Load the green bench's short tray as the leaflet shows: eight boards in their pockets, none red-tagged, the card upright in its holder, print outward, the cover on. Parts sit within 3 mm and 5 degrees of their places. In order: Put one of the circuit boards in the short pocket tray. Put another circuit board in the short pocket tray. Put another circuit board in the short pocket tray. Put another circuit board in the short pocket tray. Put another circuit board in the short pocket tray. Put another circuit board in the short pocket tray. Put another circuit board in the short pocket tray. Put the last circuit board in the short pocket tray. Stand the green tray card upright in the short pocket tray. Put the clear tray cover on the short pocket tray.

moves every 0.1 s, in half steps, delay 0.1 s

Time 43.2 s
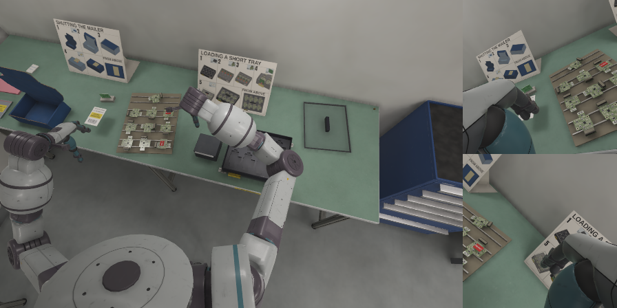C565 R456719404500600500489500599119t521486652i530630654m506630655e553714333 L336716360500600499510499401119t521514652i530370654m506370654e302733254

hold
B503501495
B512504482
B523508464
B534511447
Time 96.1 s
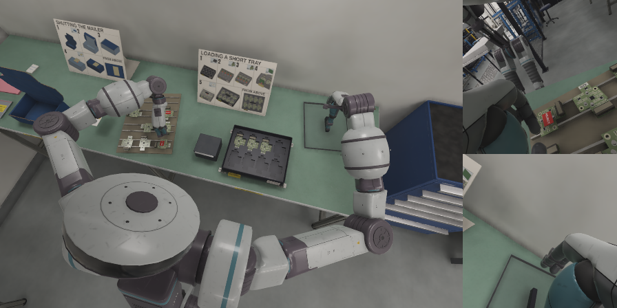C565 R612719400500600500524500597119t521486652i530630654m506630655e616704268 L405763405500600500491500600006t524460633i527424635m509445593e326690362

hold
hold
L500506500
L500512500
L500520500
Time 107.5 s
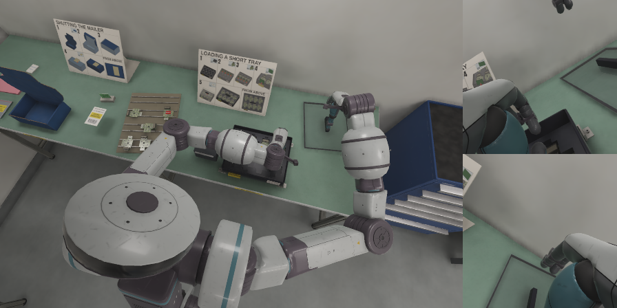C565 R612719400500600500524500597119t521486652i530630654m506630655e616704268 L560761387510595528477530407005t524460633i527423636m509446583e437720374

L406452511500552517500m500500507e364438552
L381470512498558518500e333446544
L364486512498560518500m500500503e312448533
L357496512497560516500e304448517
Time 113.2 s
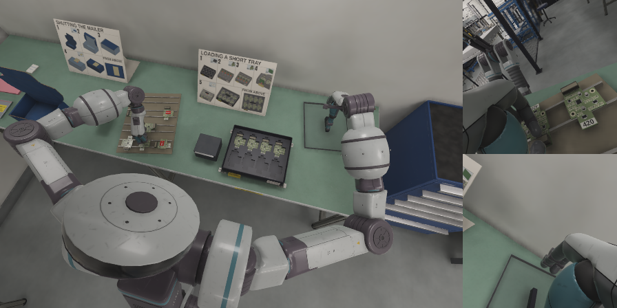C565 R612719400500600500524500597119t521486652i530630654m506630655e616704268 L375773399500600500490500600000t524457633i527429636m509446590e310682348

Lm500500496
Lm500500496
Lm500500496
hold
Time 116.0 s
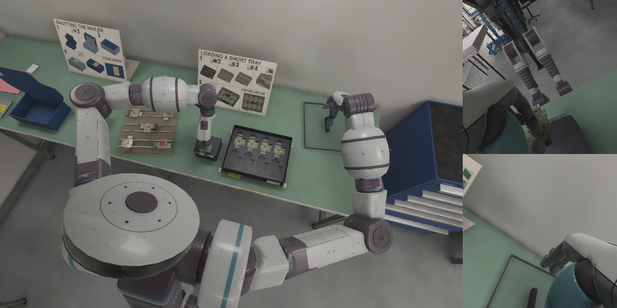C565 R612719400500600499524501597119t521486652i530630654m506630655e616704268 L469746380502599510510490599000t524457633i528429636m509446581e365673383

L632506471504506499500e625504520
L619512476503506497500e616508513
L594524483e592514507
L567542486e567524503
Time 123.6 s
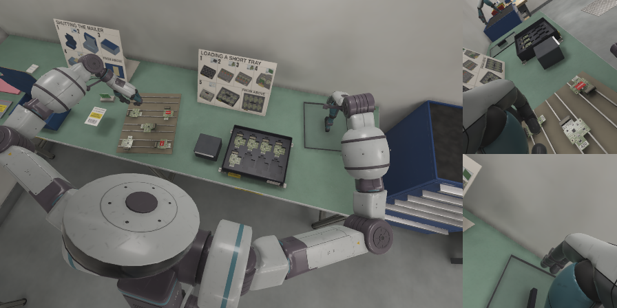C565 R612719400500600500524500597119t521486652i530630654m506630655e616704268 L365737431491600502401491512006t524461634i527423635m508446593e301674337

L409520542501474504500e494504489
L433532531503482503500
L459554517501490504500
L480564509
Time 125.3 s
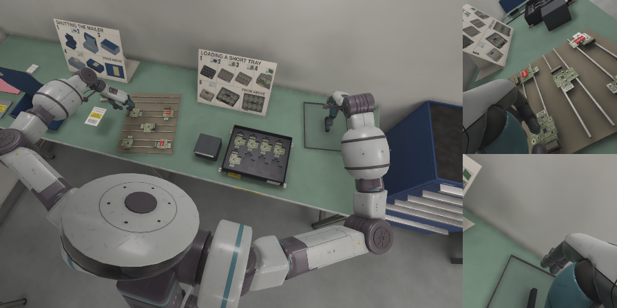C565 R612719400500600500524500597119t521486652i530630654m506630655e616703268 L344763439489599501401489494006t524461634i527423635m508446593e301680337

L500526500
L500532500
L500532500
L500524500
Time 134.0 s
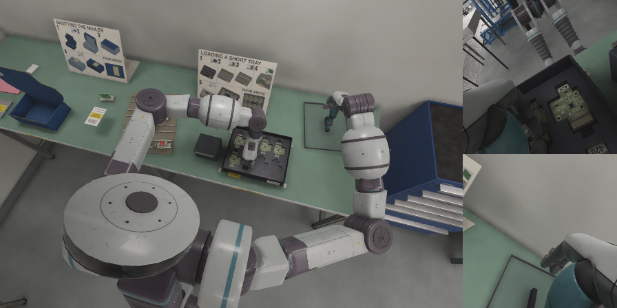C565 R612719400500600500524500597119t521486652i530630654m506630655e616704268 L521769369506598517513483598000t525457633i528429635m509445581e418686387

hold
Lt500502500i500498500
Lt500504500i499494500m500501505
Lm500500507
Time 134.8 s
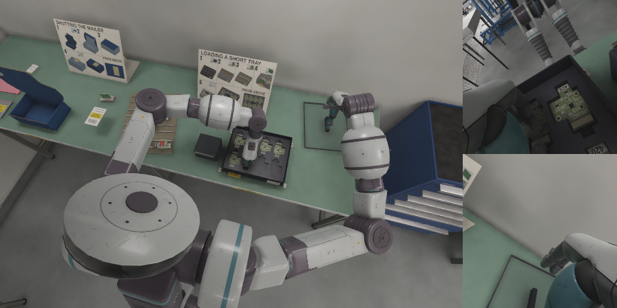C565 R612719400500600500524500597119t521486652i530630654m506630655e616704268 L521769369506598517513483598006t525461634i527423635m509446590e418686387

L500498500m500500501
hold
hold
hold
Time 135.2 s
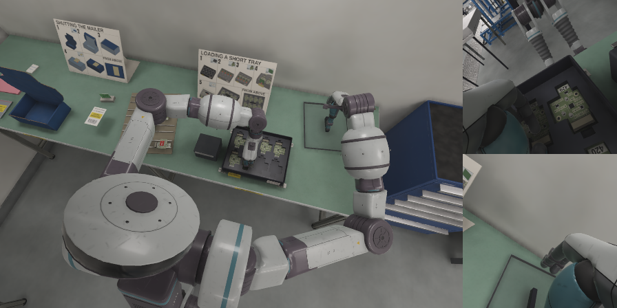C565 R612719400500600500524500597119t521486652i530630654m506630655e616704268 L521769369506598517513483598006t525461634i527423635m509446592e418686387

hold
L496486501
L494470500500498500500
L483446500498498501500e476468504
L468432495498498501500e464460507
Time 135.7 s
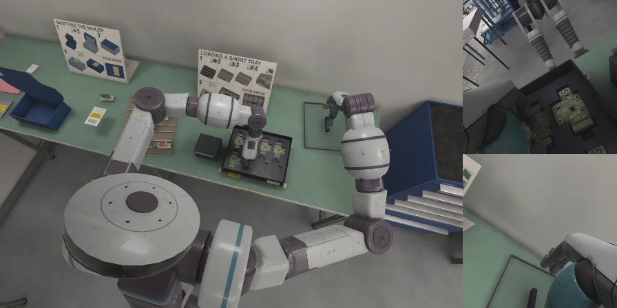C565 R612719400500600500524500597119t521486652i530630654m506630655e616704268 L520765369506598517512483598006t525461634i527423635m509446592e417684387

L443432489496498501500e437460508
L416448480496496501500e415472508
L392470472494496500500e391482504
L376488464494496500500e376490499
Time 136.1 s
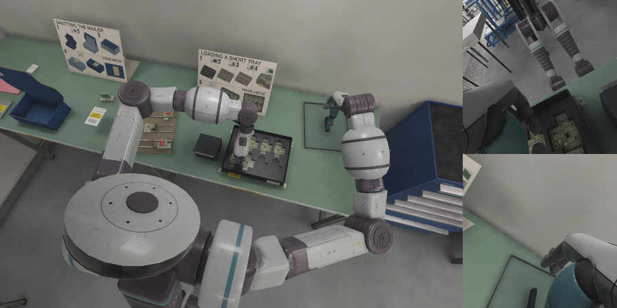C565 R612719400500600500524500597119t521486652i530630654m506630655e616704268 L507753366506599515510484598006t525461634i527423635m509446592e406677388

L367498462494496502500e369498492
L365500462494496502500e367500485
L366502466494496502500e370500477
L366502470494496502500e369500469
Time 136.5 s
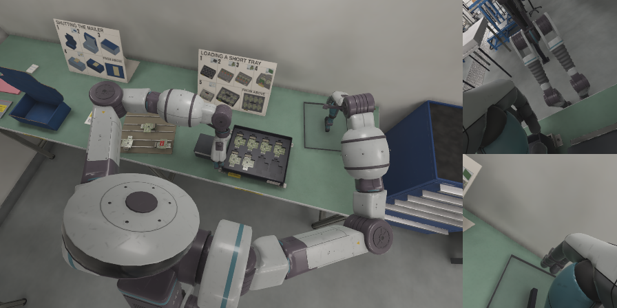C565 R612719400500600500524500597119t521486652i530630654m506630655e616704268 L481752358506599512508487599006t525461634i527423635m509446592e380676387

L365502479495496504500e369500461
L364500488495496504500e365502451
L362500502494498502500e365502441
L360504507492498503500e366502432
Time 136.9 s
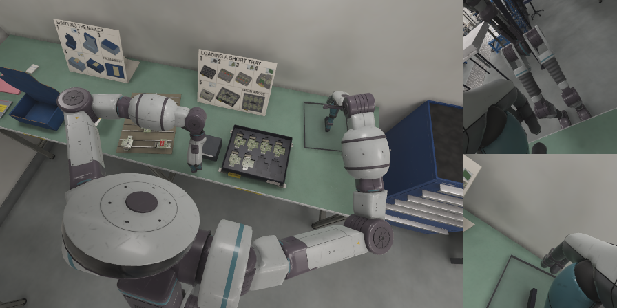C565 R612719400500600500524500597119t521486652i530630654m506630655e616704268 L454752354505599510505489599006t525461634i527423635m509446592e353675379

L361502510493496505500e370498424
L362502512495496504500e375500416
L362500512495496504500e386502410
L362500514e393498405
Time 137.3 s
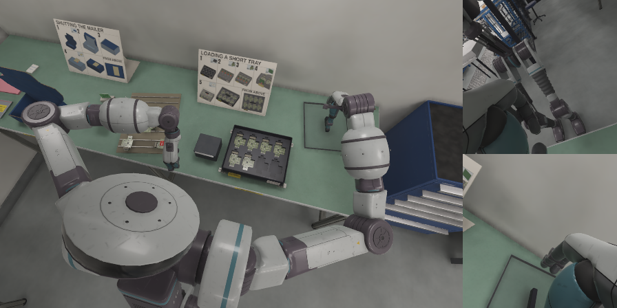C565 R612719400500600500524500597119t521486652i530630654m506630655e616704268 L427752356504600507503493600006t525461634i527423635m509446592e326675364

L364500518495496504500
L364502524
L369502537495496504500
L373502549496496506500e442500423
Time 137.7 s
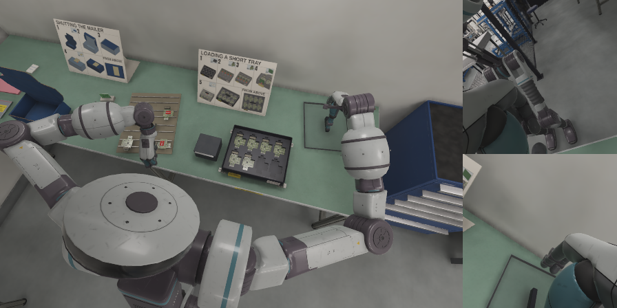C565 R612719400500600500524500597119t521486652i530630654m506630655e616704268 L399752360504600504501496600006t525461634i527423635m509446592e306676343

L375502561496496506500e458496439
L380502567498496505500e469496452
L382504567
L387508563498498505500
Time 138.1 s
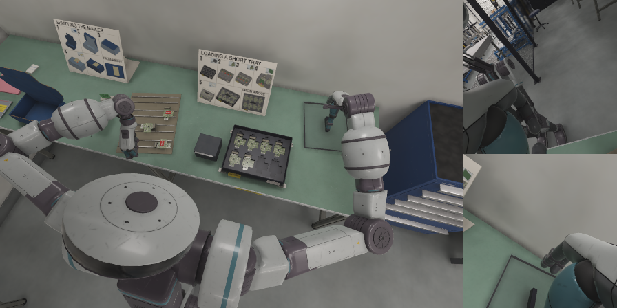C565 R612719400500600500524500597119t521486652i530630654m506630655e616704268 L375752371502600502498499600006t525461634i527423635m509446592e296676329

L402518553497498503500
L423532541
L449542525501498504500
L470544511
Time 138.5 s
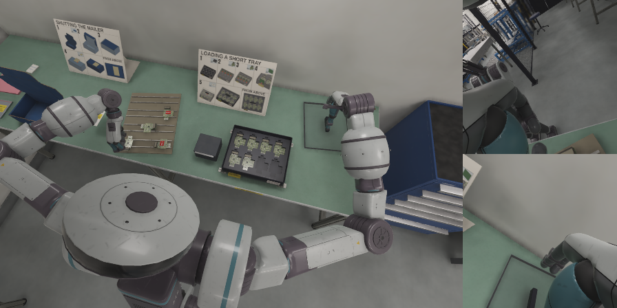C565 R612719400500600500524500597119t521486652i530630654m506630655e616704268 L357756380502600500497501600006t525461634i527423635m509446592e294678325

L484536504
L492526501
hold
hold
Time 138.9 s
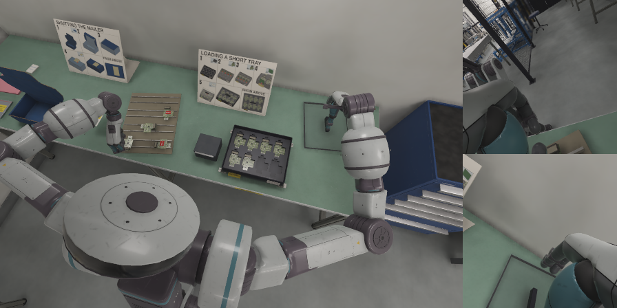C565 R612719400500600500524500597119t521486652i530630654m506630655e616704268 L354763381500600500496500600006t525461634i527423635m509446592e293679324

L500500500500500500500
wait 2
L500506500
L500512500
L500520500
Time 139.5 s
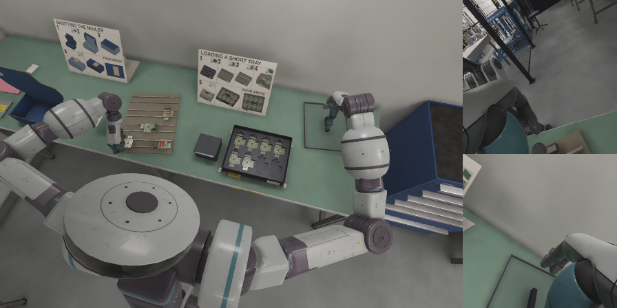C565 R612719400500600500524500597119t521486652i530630654m506630655e616704268 L354763381500600500496500600006t525461634i527423635m509446592e293679324

L500526500
L500530500
L500530500e506498511
L502524499
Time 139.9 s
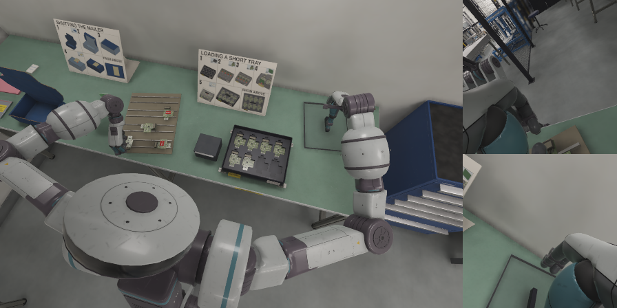C565 R612719400500600500524500597119t521486652i530630654m506630655e616704268 L353768381500600500496500600006t525461634i527423635m509446592e294680326

L502518499500500500500
L499512498
L500508500
hold
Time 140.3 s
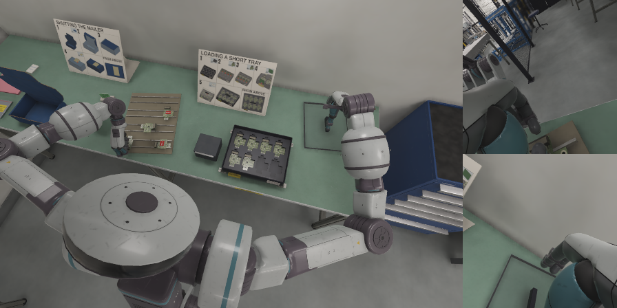C565 R612719400500600500524500597119t521486652i530630654m506630655e616704268 L354772381500600500496500600006t525461634i527423635m509446592e295680327

hold
hold
Lt499496500i500504500
Lt499495500i500505500
Li501505500
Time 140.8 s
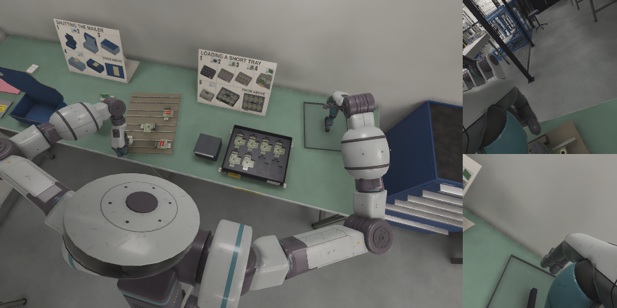C565 R612719400500600500524500597119t521486652i530630654m506630655e616704268 L354773381500600500496500600003t524459634i527425636m509446592e295680327

Lt500496500i500505500
Li500505500
Lt500500499i500501499
Lt501498498i501503497m500500498
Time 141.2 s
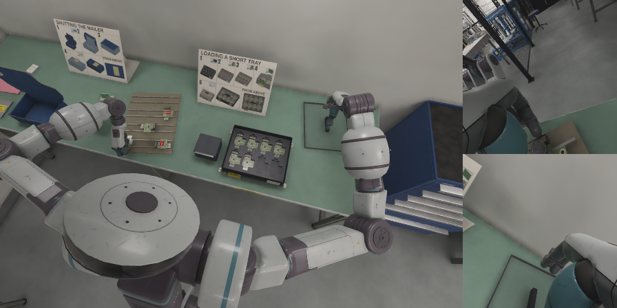C565 R612719400500600500524500597119t521486652i530630654m506630655e616704268 L354773381500600500496500600000t524456634i527428637m509446592e295680327

Li501503497m500501496
Lt501496498i501504498
Lm500500496
Lm500500496
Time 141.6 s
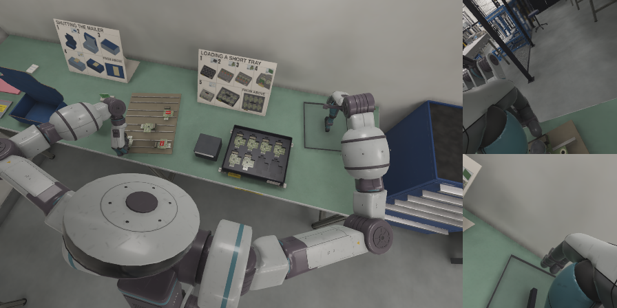C565 R612719400500600500524500597119t521486652i530630654m506630655e616704268 L354773381500600500496500600000t524456633i527429635m509447589e295680327

Lm500500496
Lm500500496
hold
L500498500m500499498
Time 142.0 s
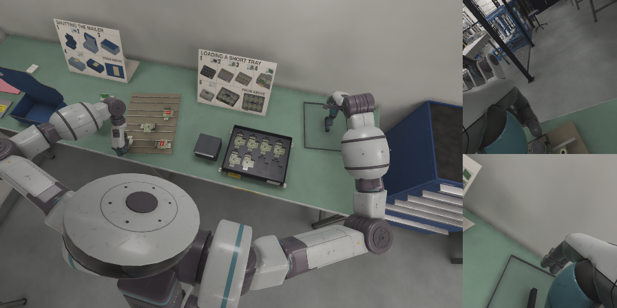C565 R612719400500600500524500597119t521486652i530630654m506630655e616704268 L354773381500600500496500600000t524456633i527429635m509446583e295680327

L500494500
L500486500m500499498
L500478500
L502460499500494500500
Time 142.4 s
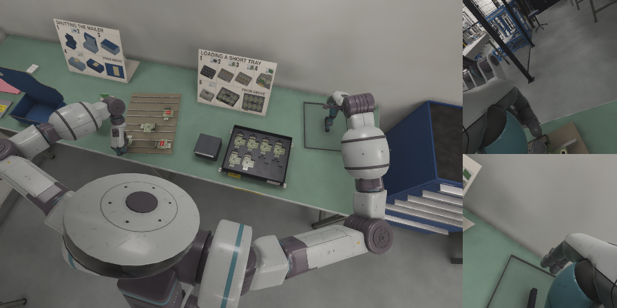C565 R612719400500600500524500597119t521486652i530630654m506630655e616704268 L354771381500600500496500600000t524456633i527429635m509445581e295680327

L506440498500486500500
L515418499500472500500
L527406503502460499500
L552414509502450499500
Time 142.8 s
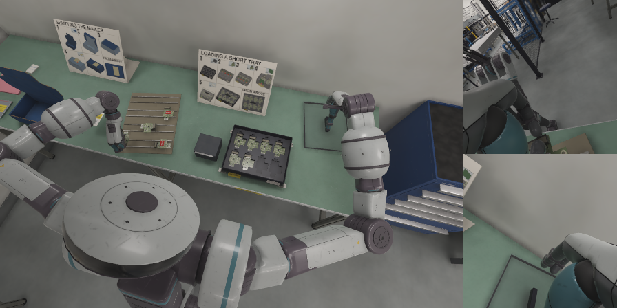C565 R612719400500600500524500597119t521486652i530630654m506630655e616704268 L356758381500600501483499599000t524456633i527429635m509445581e293678323

L579434513501444497500
L608464520501442497500e510488522
L627486526502440495500e519490535
L639498530502440495500e525492544
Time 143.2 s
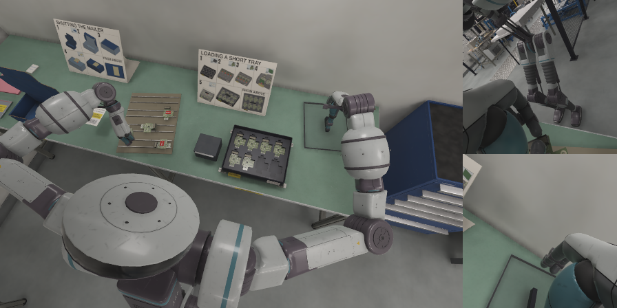C565 R612719400500600500524500597119t521486652i530630654m506630655e616704268 L372746384499600503447498585000t524456633i527429635m509445581e293676324

L641500529502440495500e524498542
L642500527504440494500e527496544
L641500523504440492500e525494540
L642502516504440492500
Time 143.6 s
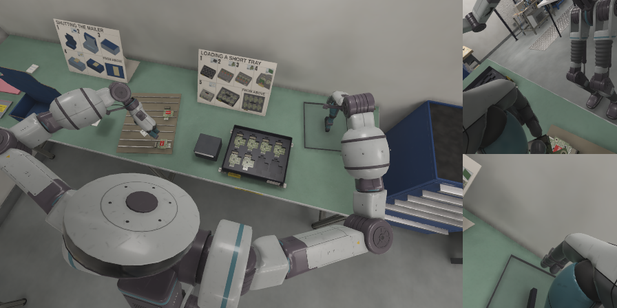C565 R612719400500600499524501597119t521486652i530630654m506630655e616704268 L400746390499600504418497557000t524456633i527429635m509445581e299675333

L641500508504440492500
L642502497505440492500
L637500490505442492500e538486546
L627498487505448492500e544480550
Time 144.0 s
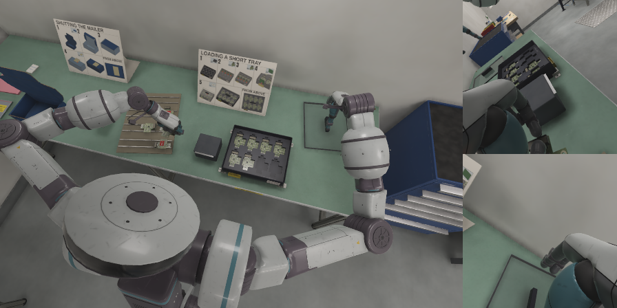C565 R612719400500600499524501597119t521486652i530630654m506630655e616704268 L428746392500600505402499519000t524456633i527429635m509445581e306674343

L617498487505452492500e548478550
L608500488504456492500
L607500489504456492500
L606506487504456492500e572514563
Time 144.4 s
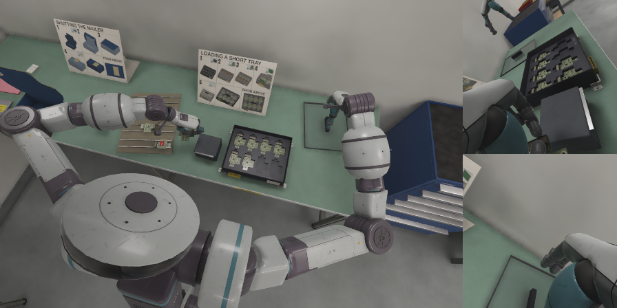C565 R612718400500600500524500597119t521486652i530630654m506630655e616703268 L451745390501600507401502486000t524456633i527429635m509445581e316669354

L610500487504454492500
L615500488504454492500
L620496486505452492500
L629500474504446492500e642536580
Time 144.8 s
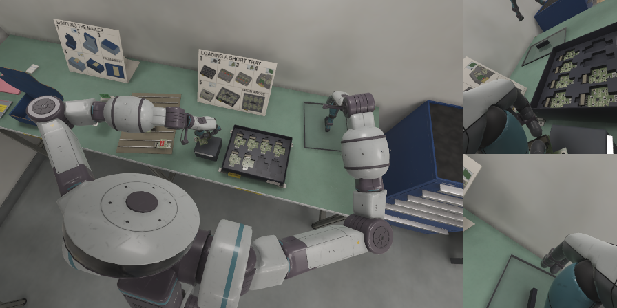C565 R612719400500600500524500597119t521486652i530630654m506630655e616704268 L473746388502600508410505456000t524456633i527429635m509445581e332672368

L634500466504442492500e667536579
L634500457504444492500e685536569
L626502449504446494500e693538555
L622502445504446494500e700536540
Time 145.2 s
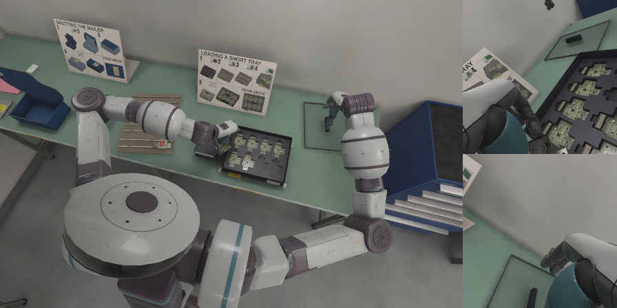C565 R612719400500600499524501597119t521486652i530630654m506630655e616704268 L499746381503600509433509426000t524456633i527429635m509445581e362679383

L622502443504446494500e709534524
L621502445504446494500e706536505
L616510445504448494500e700538488
L600522453504458494500e666542477
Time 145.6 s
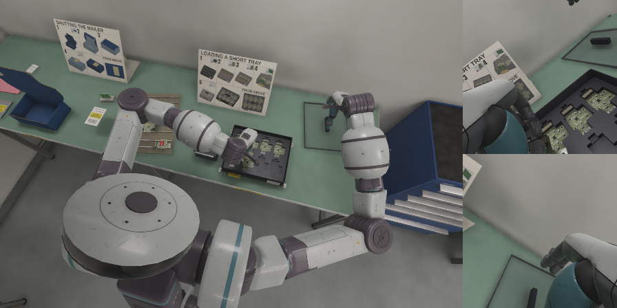C565 R612719400500600499524501597119t521486652i530630654m506630655e616704268 L522746371503599511465512407000t524456633i527429635m509445581e401686388

L579536465503470497500e625540475
L550548480502482499500e578538480
L528550490502492499500e541532485
L513542495e516522492
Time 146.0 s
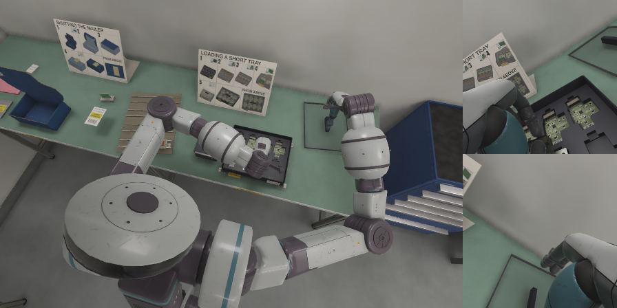C565 R612719400500600499524501597119t521486652i530630654m506630655e616704268 L536753365503599513484513402000t524456633i527429635m509445581e427694384

L506530500
L504518499
hold
hold
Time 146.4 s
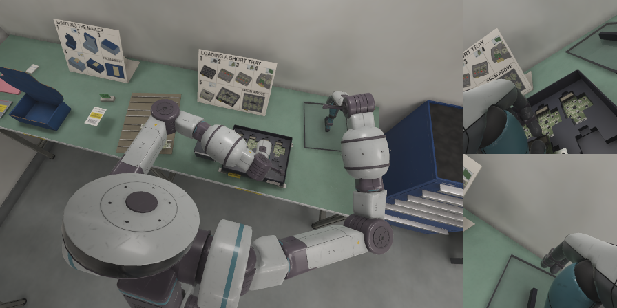C565 R612719400500600500524500597119t521486652i530630654m506630655e616704268 L538759365503599514484514402000t524456634i527429635m509445581e429698383

hold
L498502501499500496500
L498506501498500494500
L496512501497500491500
L496514501498500488500
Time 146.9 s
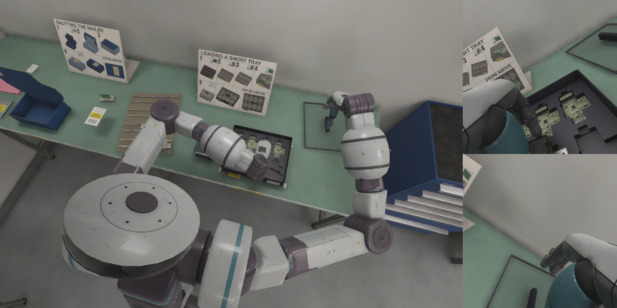C565 R612719400500600500524500597119t521486652i530630654m506630655e616704268 L538760365505599513484513402000t524456634i527429635m509445581e428699383

L496520501497500486500
L498520501498500488500
L498520501e487512500
L499518503e496506499
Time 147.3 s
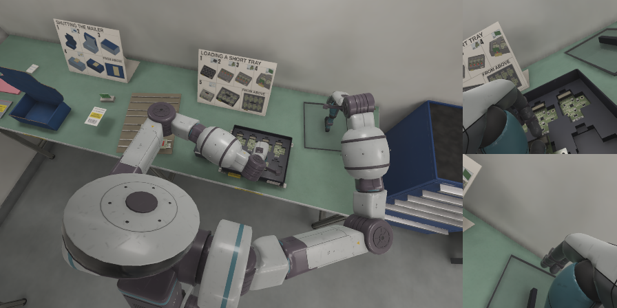C565 R612719400500600500524500597119t521486652i530630654m506630655e616704268 L537763365513599511485513402000t524456634i527429635m509445581e424703383

L500518500e499506498
L500518500e499510498
L500516500e499508498
L500516500e499508498
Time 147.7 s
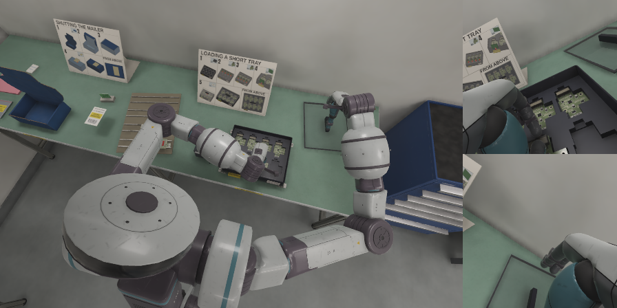C565 R612719400500600500524500597119t521486652i530630654m506630655e616704268 L537766365514598511486513402000t524456634i527429635m509445581e423705383

L500508500
L500506500
L500502500
hold
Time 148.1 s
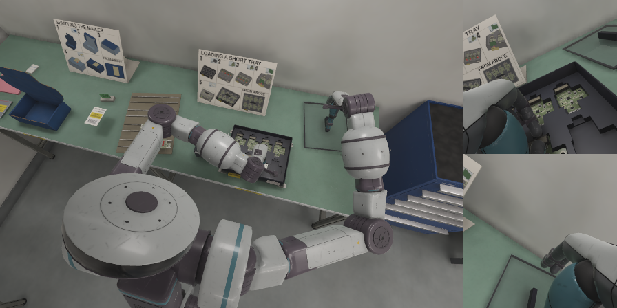C565 R612719400500600500524500597119t521486652i530630654m506630655e616704268 L537769365514598511486513402000t524456633i527429636m509445581e423706383

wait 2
Lt500498499i500502499
Lt499500500i500501500
Lt500501500i500499500
hold
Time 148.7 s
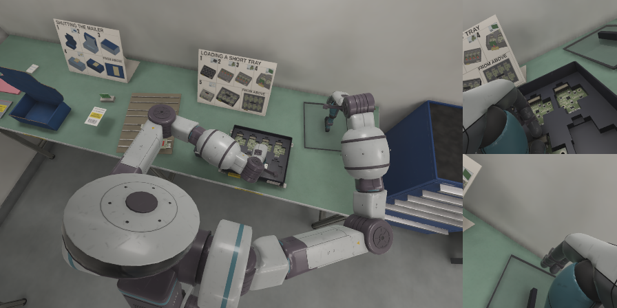C565 R612719400500600500524500597119t521486652i530630654m506630655e616704268 L537769365514598511486513402000t524456633i527428636m509445581e423706383

Lt501502500i500498500
Lt500505500i499495500m500501505
Lt500504500m500500507
Lt500502500m500500508
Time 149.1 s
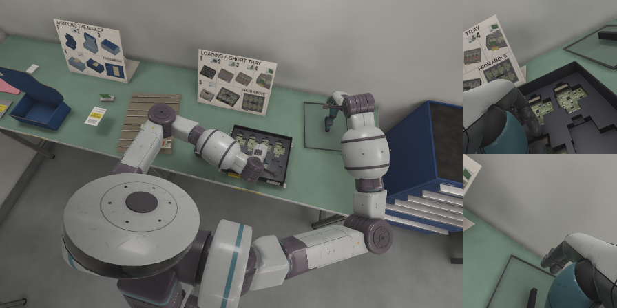C565 R612719400500600500524500597119t521486652i530630654m506630655e616704268 L537769365514598511486513402003t524459633i527426636m509446582e423706383

Lm500500507
hold
Li500500499m500500503
L500498500
